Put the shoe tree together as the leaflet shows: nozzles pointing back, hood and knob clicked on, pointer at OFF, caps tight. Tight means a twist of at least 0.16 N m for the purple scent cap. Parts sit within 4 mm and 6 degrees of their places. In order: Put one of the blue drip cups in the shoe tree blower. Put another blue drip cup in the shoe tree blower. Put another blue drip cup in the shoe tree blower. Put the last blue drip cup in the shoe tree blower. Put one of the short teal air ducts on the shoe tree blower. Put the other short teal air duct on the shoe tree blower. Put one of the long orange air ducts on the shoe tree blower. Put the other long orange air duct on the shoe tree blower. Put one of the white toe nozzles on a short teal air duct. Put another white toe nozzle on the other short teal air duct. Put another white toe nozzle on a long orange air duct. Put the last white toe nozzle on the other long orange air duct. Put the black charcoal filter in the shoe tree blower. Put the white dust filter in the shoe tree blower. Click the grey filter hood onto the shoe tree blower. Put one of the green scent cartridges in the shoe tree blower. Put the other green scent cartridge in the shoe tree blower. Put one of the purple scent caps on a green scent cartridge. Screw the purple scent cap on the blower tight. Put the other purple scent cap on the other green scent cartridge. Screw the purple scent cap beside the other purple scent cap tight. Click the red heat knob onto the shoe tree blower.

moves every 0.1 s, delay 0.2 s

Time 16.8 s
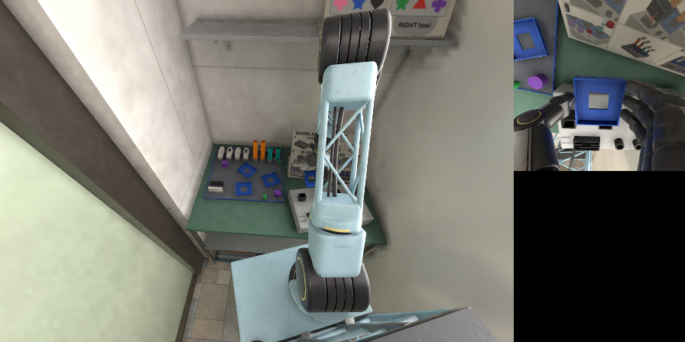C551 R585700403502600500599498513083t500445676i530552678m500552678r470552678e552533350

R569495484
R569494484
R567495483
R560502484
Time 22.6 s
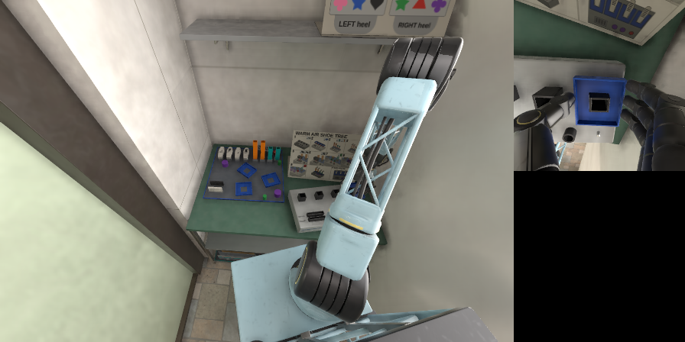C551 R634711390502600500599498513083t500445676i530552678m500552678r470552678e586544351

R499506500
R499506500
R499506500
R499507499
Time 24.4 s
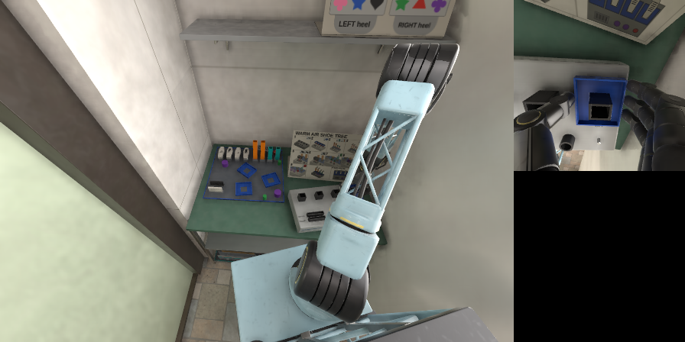C551 R634716389502600500599498513086t500444676i530554678m500554678r470554678e587546353

Rt500496500i500503500m500503500r500503500
Rt500495500i500504500m500505500r500505500
Rt500496500i500503500m500504500r500504500
R499499500t500498500i500501500m500501500r500501500
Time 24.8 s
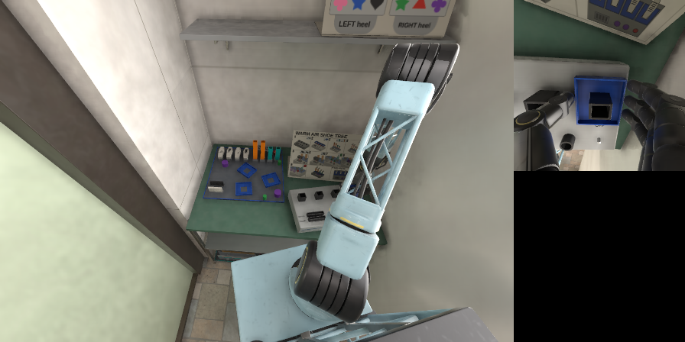C551 R634716389502600500599498512091t500442676i530557678m500557678r470557678e587546353

R499490500t500494500i500503500m500503500r500503500
R497479501t500489500i500507500m500506500r500506500
R489465502t500487500i500509500m500508500r500508500
R477460503t500492500i500506500
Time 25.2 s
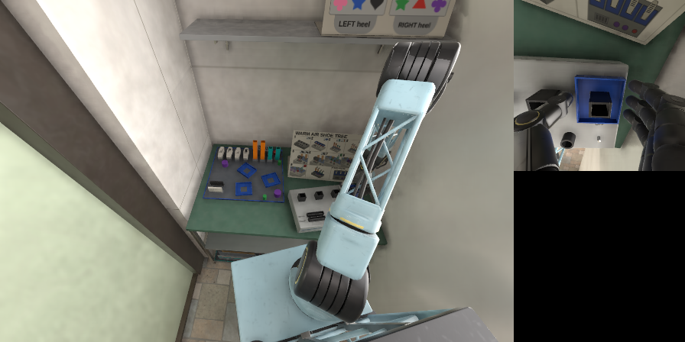C551 R633712390502600500599498513100t500438676i530560678m500561678r470561679e585544351

R456470505t500491499
R440486506499501500500t500496500
R432500507t500500499
R431506506t500501500
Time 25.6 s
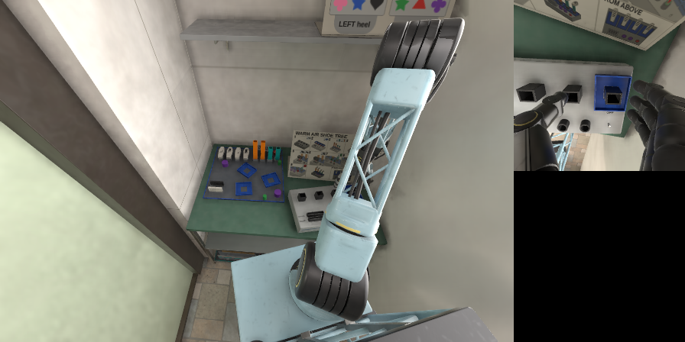C551 R619700392502600501599498512112t500430676i530566678m500566678r470566678e572534347

R431506506
R431505507500501500500
R431503509
R432504508
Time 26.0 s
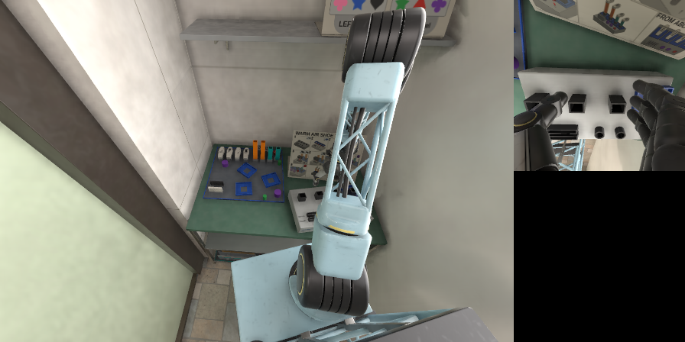C551 R594702394502600500599498511112t500431676i530566678m500566678r470566678e559533348

R433507507500500501500
R433510505
R433509506500501501500
R434507507
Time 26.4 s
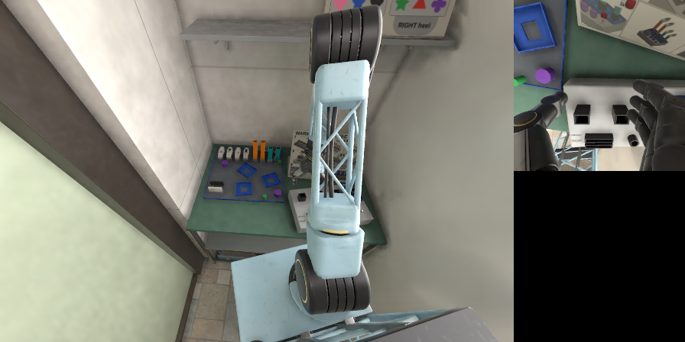C551 R563705397502600500599498510112t500431676i530566678m500566678r470566678e538533349

R436507506
R437509505
R435511506
R431511508500501501500
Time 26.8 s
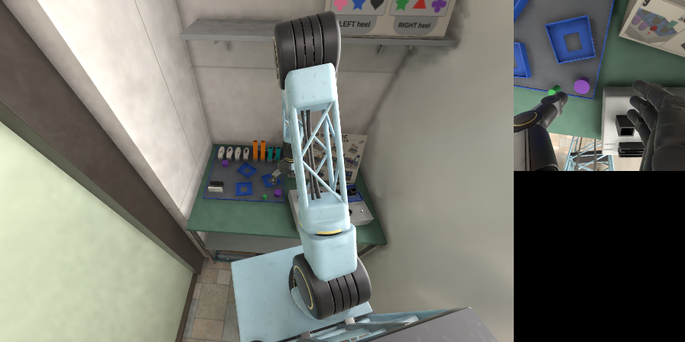C551 R537708400502600500600498509112t500431676i530566678m500566678r470566678e521536349

R429512508
R430513507
R432513506
R434513506
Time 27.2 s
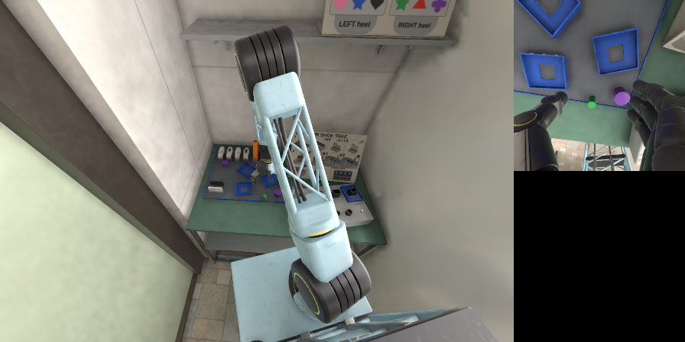C551 R509713403502600499600498508112t500431676i530566678m500566678r470566678e502542349

R440517505501501500500
R449523504
R469525503
R488523501
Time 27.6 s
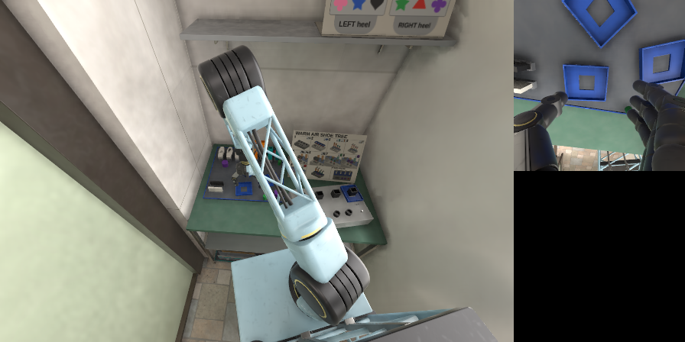C551 R485720405502600500600498507112t500431676i530566678m500566678r470566678e485551347

R500514500
R502505500
R500500500500500501500
hold
